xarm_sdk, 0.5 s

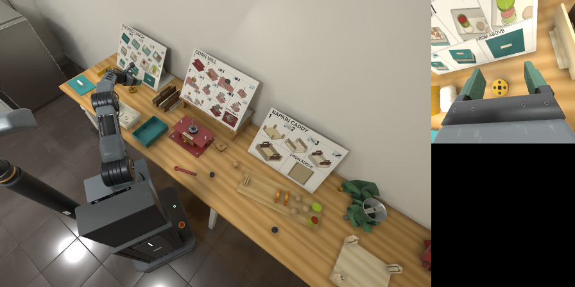R 736 -220 122, 41 -66 -63, -90 -42 -14, 74. Base. Camera -450 -164 1121, 45 -27 -85, -43 -90 5
arm.set_servo_cartesian([736.1, -220.4, 122.0, -167.7, -49.6, -74.2])
arm.set_gripper_position(673)
base.move(0.0, 0.0, 0.0)

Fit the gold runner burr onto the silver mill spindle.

arm.set_servo_cartesian([764.7, -178.2, 64.4, -179.9, -54.8, -52.8])
base.move(0.1, 0.0, 0.0)
